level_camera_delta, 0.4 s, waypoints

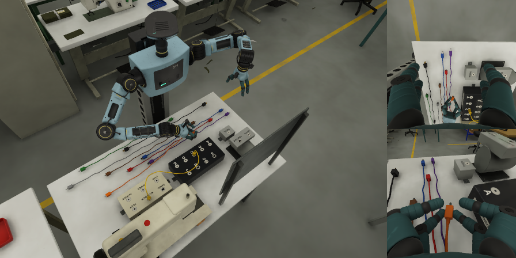R 80 1227 801, 79 53 31, 40 -7 -91, 21, tips 19 -19 109, 19 19 109, -19 8 128, -19 -18 132. L 318 1030 1004, 0 100 0, 61 0 -79, 112, tips 19 66 131, 19 -66 131, -19 -66 131, -19 66 131. Base. Camera 1306, 5 83 56, 100 -6 0

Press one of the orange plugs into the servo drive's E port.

R490465485479485517501t500500500i500500500m500486493r500515495 L500500499 B501500500
